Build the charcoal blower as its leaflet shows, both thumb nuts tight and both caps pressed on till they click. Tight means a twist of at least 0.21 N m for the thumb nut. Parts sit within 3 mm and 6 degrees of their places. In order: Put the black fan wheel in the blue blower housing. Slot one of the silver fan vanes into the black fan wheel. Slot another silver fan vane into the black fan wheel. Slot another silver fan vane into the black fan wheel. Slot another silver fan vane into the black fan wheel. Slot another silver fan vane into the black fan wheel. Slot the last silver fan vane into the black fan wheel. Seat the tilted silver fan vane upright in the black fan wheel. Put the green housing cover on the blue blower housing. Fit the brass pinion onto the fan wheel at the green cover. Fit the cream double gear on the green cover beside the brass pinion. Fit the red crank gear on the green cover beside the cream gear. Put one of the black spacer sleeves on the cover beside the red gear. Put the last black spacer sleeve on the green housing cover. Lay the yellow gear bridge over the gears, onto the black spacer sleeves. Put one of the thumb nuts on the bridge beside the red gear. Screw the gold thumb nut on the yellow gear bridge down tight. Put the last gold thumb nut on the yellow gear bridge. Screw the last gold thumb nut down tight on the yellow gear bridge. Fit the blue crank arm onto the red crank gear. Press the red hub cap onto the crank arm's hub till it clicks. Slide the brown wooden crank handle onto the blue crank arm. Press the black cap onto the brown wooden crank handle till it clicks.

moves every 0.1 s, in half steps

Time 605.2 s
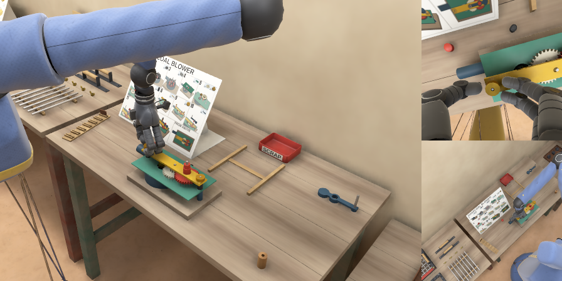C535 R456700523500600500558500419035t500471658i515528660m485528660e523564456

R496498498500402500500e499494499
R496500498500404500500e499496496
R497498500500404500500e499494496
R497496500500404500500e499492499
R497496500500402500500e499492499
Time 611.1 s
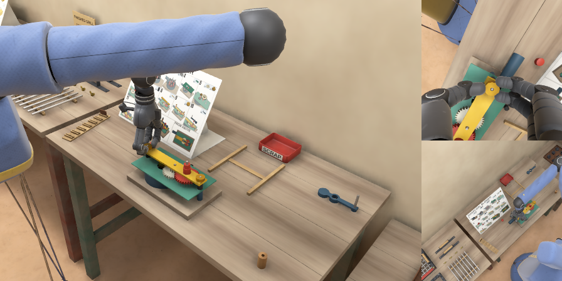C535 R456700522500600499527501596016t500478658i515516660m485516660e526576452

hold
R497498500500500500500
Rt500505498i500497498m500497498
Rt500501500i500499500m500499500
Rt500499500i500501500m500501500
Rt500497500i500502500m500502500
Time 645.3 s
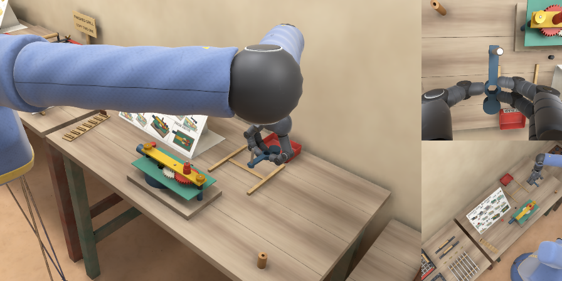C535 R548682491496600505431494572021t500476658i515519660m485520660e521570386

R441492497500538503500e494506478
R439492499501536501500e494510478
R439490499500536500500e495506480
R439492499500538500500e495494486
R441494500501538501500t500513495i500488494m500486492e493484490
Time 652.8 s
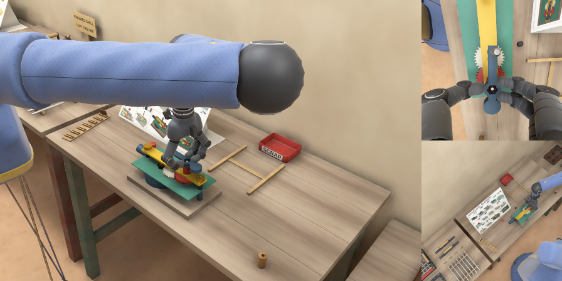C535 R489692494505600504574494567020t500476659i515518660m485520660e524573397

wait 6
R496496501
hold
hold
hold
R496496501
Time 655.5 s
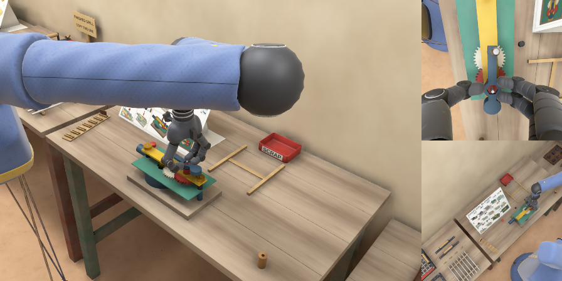C535 R489695494505600504574494567020t500476659i515518660m485520660e525574398

R497498500
R496500501
hold
R496498501
R496498501
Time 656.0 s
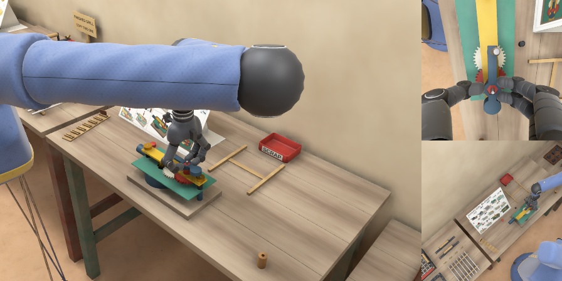C535 R489695494505600504574494567020t500476659i515518660m485520660e525575398

R496498501
R496500501
hold
R496498501
R497496500
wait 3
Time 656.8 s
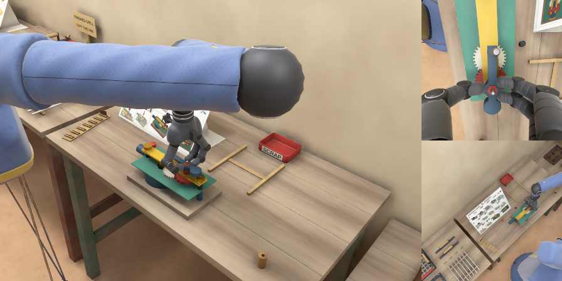C535 R489696494505600504574494567020t500476659i515518660m485520660e525575398

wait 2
R496496501
R496496501500496500500
R496496501500492500500
R496498501500490500500
hold
R496498501500496500500
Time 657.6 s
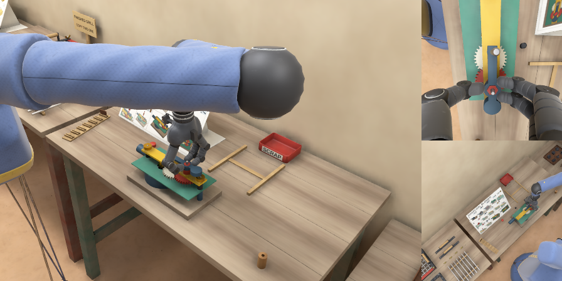C535 R489696494505600504570494571020t500476659i515518660m485520660e525575398

hold
hold
R496496501
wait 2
R497496500t500508497i500494498m500492496
Rt500501500i500499500m500499500
Rt500499500i500501500m500501500
Rt500497500i500503500m500503500
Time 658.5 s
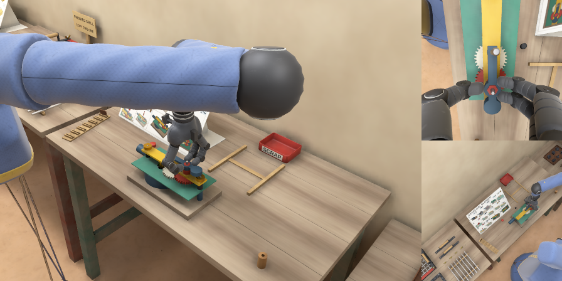C535 R489696494504600504570494571022t500475659i515518660m485521661e525575397

Rt500496500i500504500m500504500
Rt500493500i500510500m500507500
Rt500492500i500511499m500509499
Rt500495500i500509500
Rm500504500
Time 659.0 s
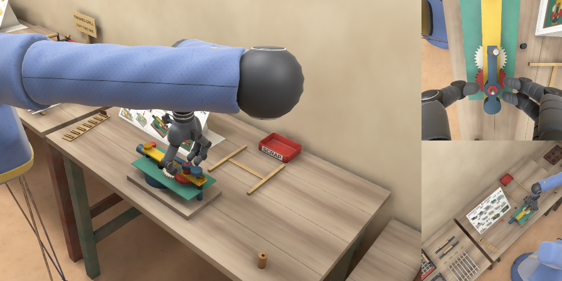C535 R489696494504600504570494571042t500466659i515530660m485531660e525575397

hold
R496494501t500501500
R496482501
R496474501
R497470500
R496476501
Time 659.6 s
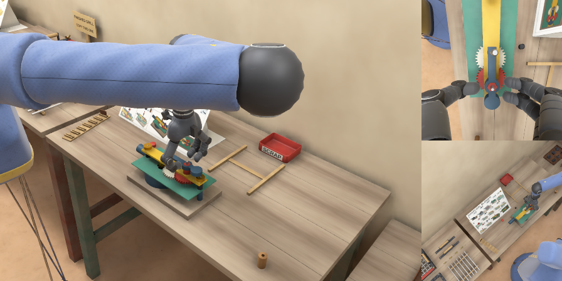C535 R489692494504600504570494571042t500467659i515531660m485532660e524573396

R496486501
R499494501
hold
hold
R498478504499498501500
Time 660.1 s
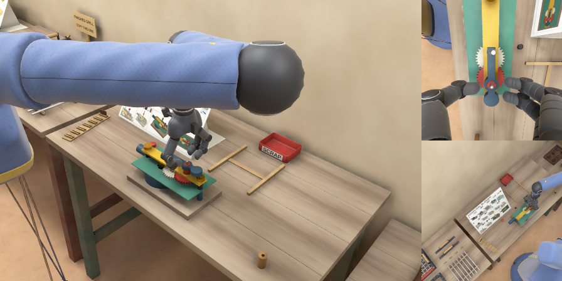C535 R489690494504600504570494571042t500467659i515531660m485532660e524573396

R499458511496494504500e497458511
R500444524494488505500e494432532
R497442538493482504500e498440542
R492458545496474504500e501466545
R489476548497468503500
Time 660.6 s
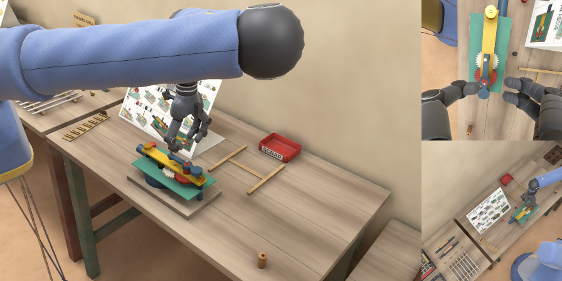C535 R489679501500600500560500580042t500467659i515531660m485532660e524560405

R485488552499464501500
R483494556500462500500e500474565
R480494559500462500500e495456569
R482494560501464499500e494466565
R479496557501464499500e497486559
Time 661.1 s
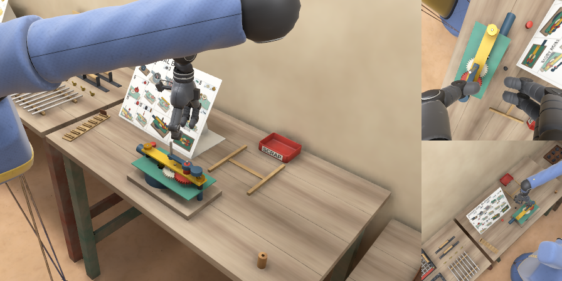C535 R486677514500600499532501595042t500467659i515531660m485532660e523551424

R475502553500464500500e499498558
R469506552501464501500e499502558
R462512553501464501500
R458516552503464500500
R454520550503464500500
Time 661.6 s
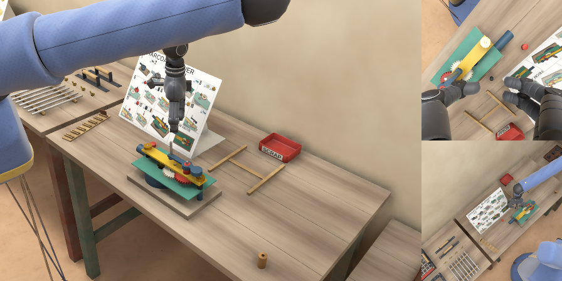C535 R477680530500600500496500600042t500467659i515531660m485532660e522551442

R452520549503462500500e494512559
R454520547503464500500e494516559
R454520547503464500500e499532555
R451522550504464502500e497534557
R452524549504462502500
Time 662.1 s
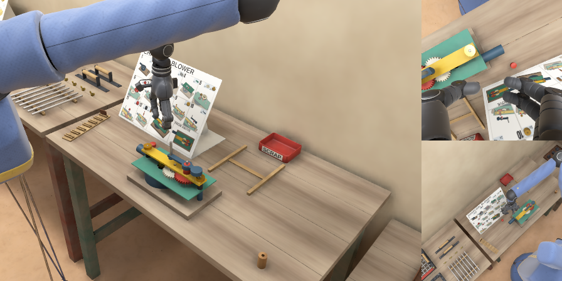C535 R465686543499600501463498593042t500467659i515531660m485532660e521556460

R455520549503464500500
R457524545503464500500
R463532542503464500500
R473552538501470501500e491536549
R477570534501476501500e491546549
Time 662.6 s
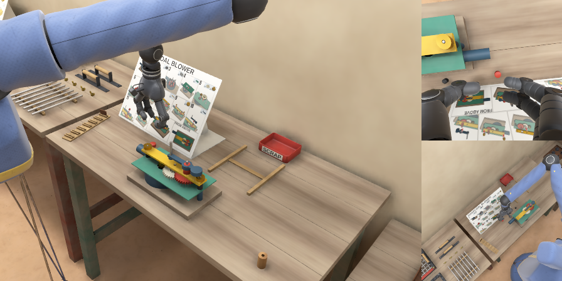C535 R456693553498600502438497578042t500467659i515531660m485532660e517562476

R486574529503482500500e493552539
R492570521501486499500
R495554513501490499500
R497536508501492499500
R496518504
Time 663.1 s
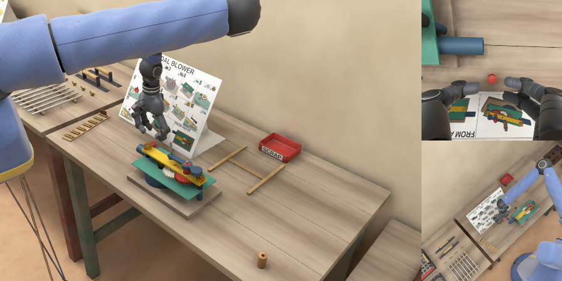C535 R454711559497600502427497568042t500467659i515531660m485532660e515573484

hold
hold
hold
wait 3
R497502500t500502499i500499499m500499499
R497508500t500505499i500496499m500496499
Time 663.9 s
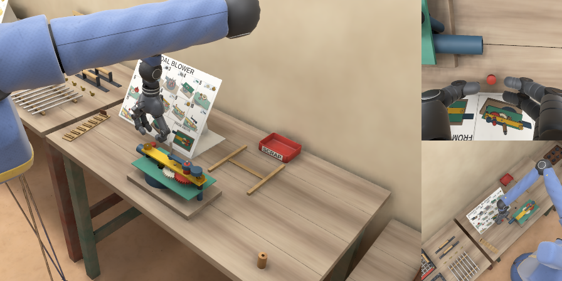C535 R454713560498600502426497568042t500467659i515531660m485532660e515574485

R497514500t500502499i500498499m500498499
R499516499t500504499i500496499m500496499
R499518499t500498500i500500501m500500501
R499520499t500501500i500498500m500498500
R499518501t500498501i500501501m500501501e501514501
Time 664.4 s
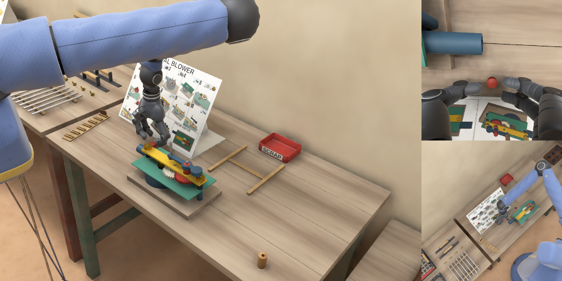C535 R454717560497600502426497568036t500470658i515528660m485529660e515578485

R499514501e500510503
R499510501e501508499
R497508500e503510494
Re503506494
hold
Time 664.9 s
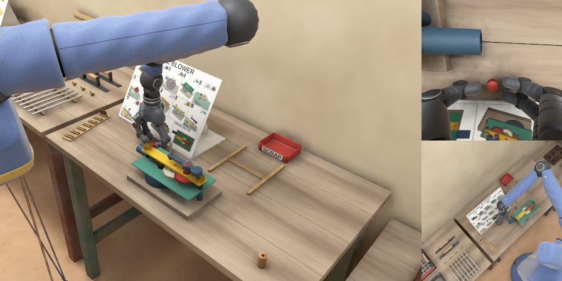C535 R455721560497600503426496568037t500469659i515529660m485529660e515580486

R499498501500500500500
R497500500
hold
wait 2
R497500500
hold
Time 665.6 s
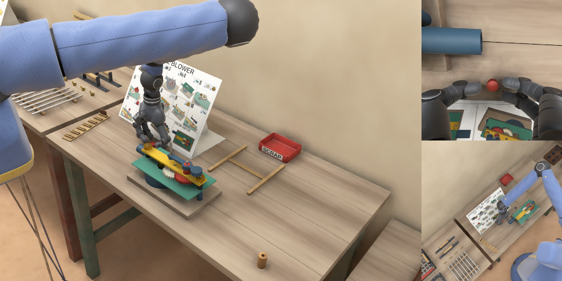C535 R455721560497600503426496568037t500469659i515529660m485529660e515580486

R497502500
R497502500
R497504500
hold
R497502500
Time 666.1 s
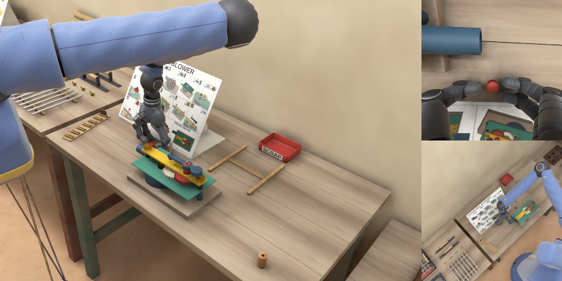C535 R455722560497600502426496568037t500469659i515529660m485529660e515581486

R497502500
R497504500
hold
R497502500
R499502501
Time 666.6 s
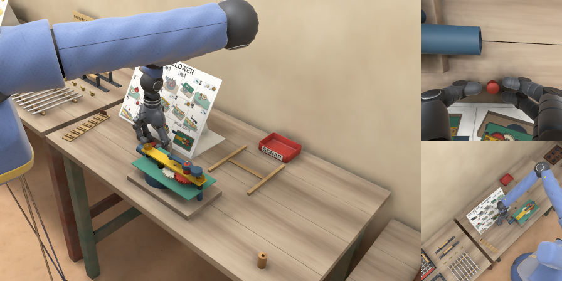C535 R455723560497600502426496568037t500469659i515529660m485529660e515582486

R497502500
R497502500
R497502500
R497498500
hold
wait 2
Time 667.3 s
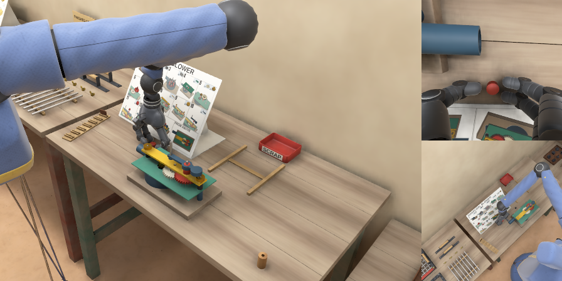C535 R455724560497600502426496568037t500469658i515529660m485529660e515582486

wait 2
Rt500503501i500497500m500497500
Rt500506500i500495500m500495500
Ri500495500m500495500
Ri500495500m500495500
Rt500502500i500495500m500495500
Rt500502500i500495500m500495500
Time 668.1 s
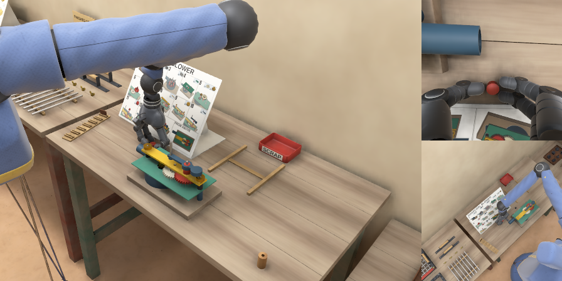C535 R455724560497600502426496568025t500475658i515522660m485522660e515582486

Rt500503500i500495500m500495500
Rt500503500i500495500m500495500
Rt500504500i500495500m500495500
Rt500504500i500495500m500495500
Rt500499500i500495500m500499500
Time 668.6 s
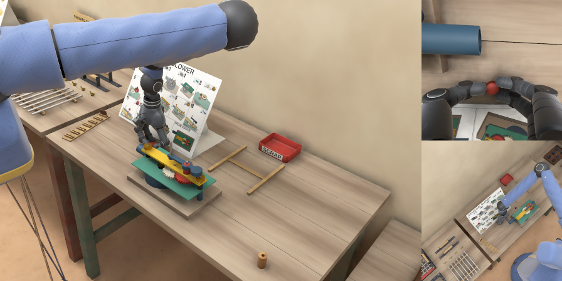C535 R455724560497600502426496568015t500479659i515516660m485516661e515582486

Rt500501499i500499499m500498499
Rt500505497i500497497m500496497
R499500501t500508496i500496497m500494497
Rt500506497i500497498m500496498
R497500500t500506498i500496499m500494498
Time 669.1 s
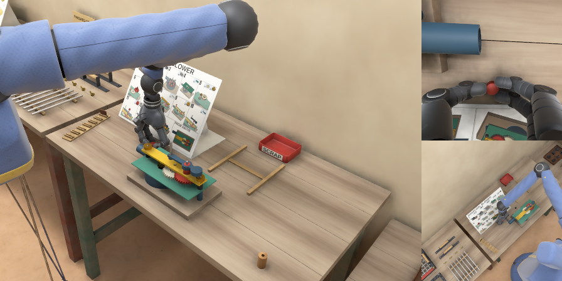C535 R455724560497600502426496568013t500480657i515514659m485516660e515582486

hold
Rt500506498i500495498
Rt500507497i500494497m500493497
Rt500508497
hold
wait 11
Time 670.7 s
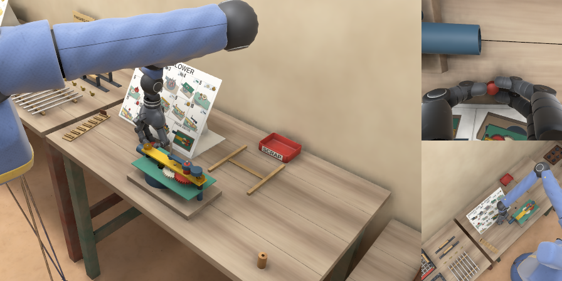C535 R455724560497600503426496568012t500480658i515514660m485515660e515582486

R497496500
R497492500
R497486500
R496482498m500492496
R496480498
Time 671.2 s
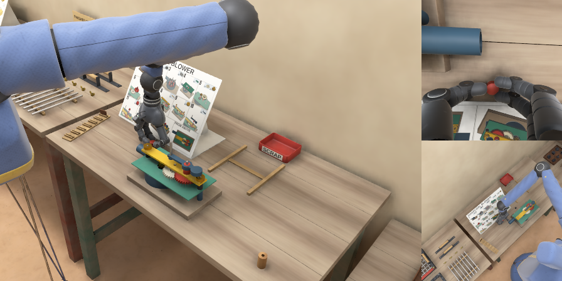C535 R454722560497600503426496567012t500480658i515514660m485516660e515581486

R497480500
R497482500
R497484500
R497488500
R497490500
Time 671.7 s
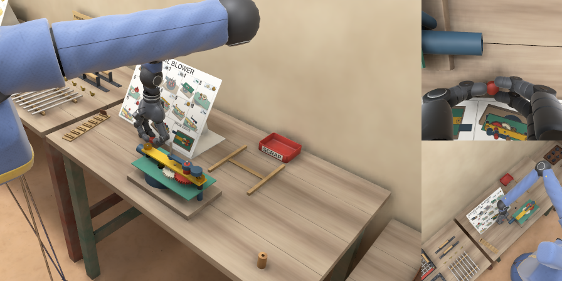C535 R454718560497600503426496568012t500480658i515514660m485516660e516579485

hold
hold
hold
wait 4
R496480498500496500500
R497460494500494500500
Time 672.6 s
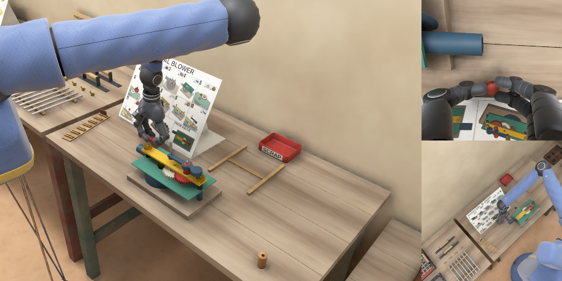C535 R454717559497600502426496567012t500480658i515514660m485516660e516577484

R498438491500490500500e502454482
R499424487500486500500e501442477
R502416485500484500500e503438468
R508418476499482501500e506442459
R518428470499476501500e508448449
